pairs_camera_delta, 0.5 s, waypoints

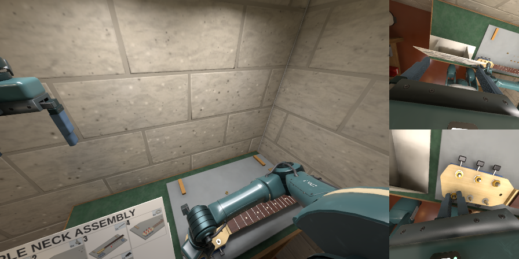R 14 412 439, -1 85 53, 68 -38 63, 14. L -315 32 254, 0 85 53, 93 -20 32, 110. Base. Head -22 32. Camera 650, 0 -85 -53

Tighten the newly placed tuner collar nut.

R: position x=-2 y=+0 z=+0 rotation rx=-1.2 ry=+53.7 rz=+33.8 grip=-10 | L: position x=+0 y=+0 z=+0 | base forward=+0 left=+0 turn_left=+0.0
